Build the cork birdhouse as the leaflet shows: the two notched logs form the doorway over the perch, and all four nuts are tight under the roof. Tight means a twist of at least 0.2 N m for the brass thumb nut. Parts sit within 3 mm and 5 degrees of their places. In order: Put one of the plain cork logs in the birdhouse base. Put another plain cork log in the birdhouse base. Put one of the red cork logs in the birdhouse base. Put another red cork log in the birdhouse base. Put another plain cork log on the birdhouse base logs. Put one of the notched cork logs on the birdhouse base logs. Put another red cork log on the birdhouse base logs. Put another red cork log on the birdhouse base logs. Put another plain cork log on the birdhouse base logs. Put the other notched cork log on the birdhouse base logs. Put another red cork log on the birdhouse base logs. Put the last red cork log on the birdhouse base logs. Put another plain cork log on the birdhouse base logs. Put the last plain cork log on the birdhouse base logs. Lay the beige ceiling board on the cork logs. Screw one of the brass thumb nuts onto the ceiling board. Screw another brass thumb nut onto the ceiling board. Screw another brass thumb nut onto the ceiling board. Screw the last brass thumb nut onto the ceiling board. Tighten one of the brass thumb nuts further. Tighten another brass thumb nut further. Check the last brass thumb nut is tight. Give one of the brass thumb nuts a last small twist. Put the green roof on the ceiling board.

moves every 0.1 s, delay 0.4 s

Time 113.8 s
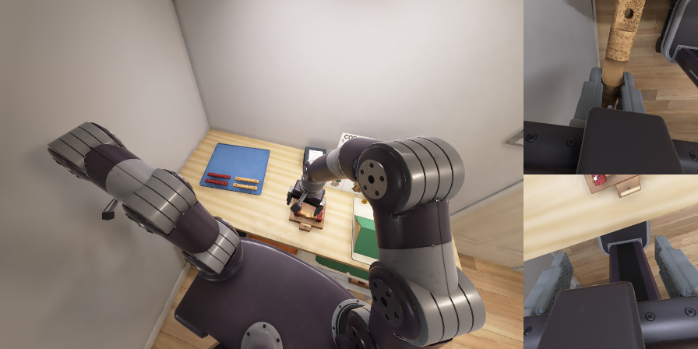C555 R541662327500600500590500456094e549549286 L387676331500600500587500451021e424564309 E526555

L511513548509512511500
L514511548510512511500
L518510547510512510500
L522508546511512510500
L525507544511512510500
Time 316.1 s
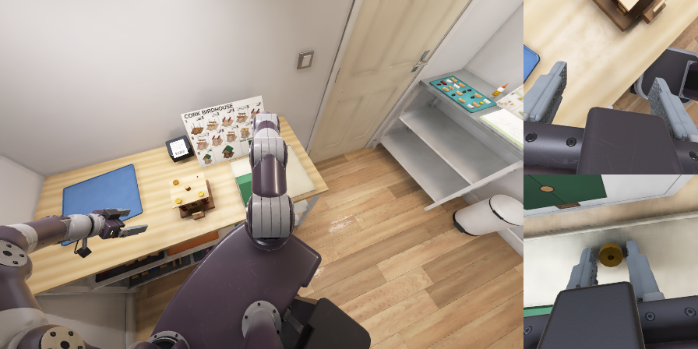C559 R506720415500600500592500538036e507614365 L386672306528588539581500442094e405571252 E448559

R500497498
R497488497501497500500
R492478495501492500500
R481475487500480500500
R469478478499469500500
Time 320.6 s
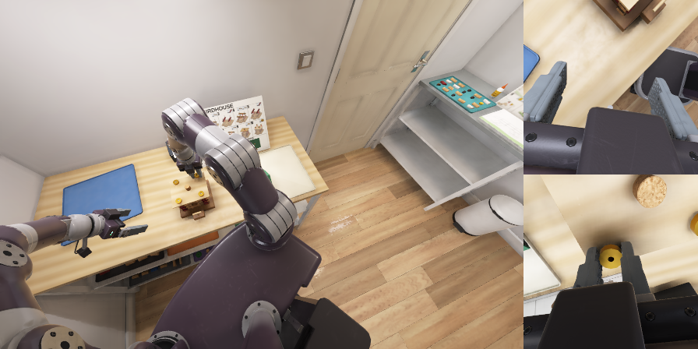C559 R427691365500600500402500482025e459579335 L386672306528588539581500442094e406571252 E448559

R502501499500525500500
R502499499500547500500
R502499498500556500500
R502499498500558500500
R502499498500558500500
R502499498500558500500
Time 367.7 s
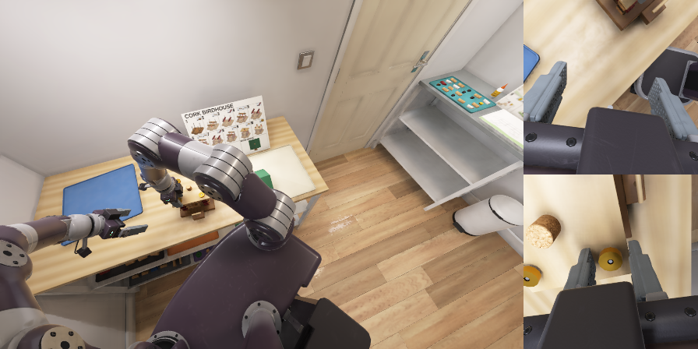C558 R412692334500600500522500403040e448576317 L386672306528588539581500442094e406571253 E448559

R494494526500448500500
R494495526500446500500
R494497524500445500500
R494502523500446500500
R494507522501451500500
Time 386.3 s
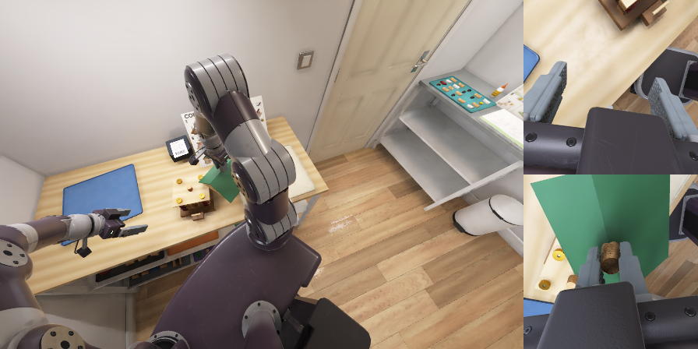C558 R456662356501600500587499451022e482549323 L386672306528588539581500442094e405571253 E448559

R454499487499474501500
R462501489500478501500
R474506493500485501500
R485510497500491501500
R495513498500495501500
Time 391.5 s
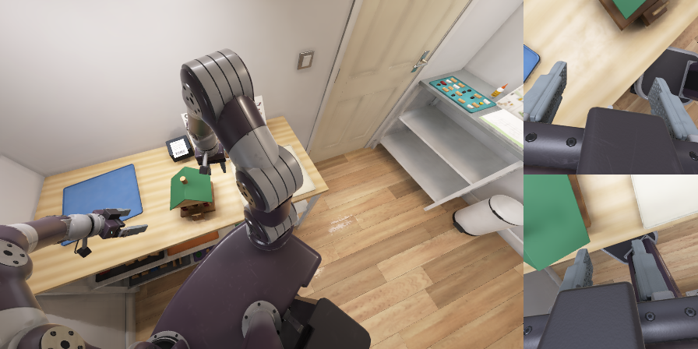C559 R459655349500600500598500518047e487543316 L386672306528588539581500442094e405571253 E448559

hold
hold
hold
hold
hold
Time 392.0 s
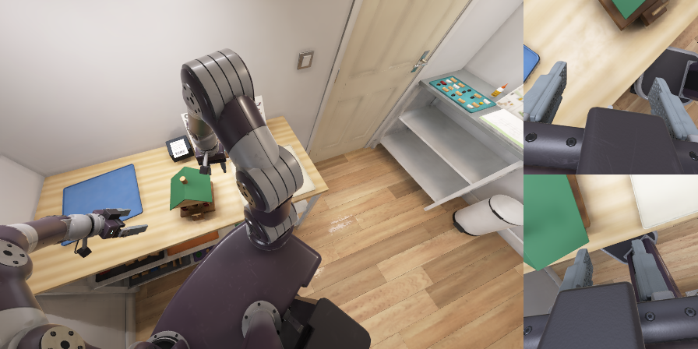C559 R460655350500600500598500518047e487543316 L386672306528588539581500442094e405571253 E448559

hold
hold
hold
hold
hold
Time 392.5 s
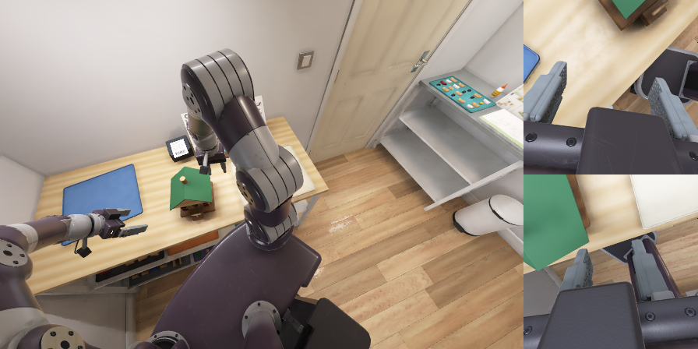C559 R460655350500600500598500518047e487543316 L386672306528588539581500442094e405571253 E448559

done
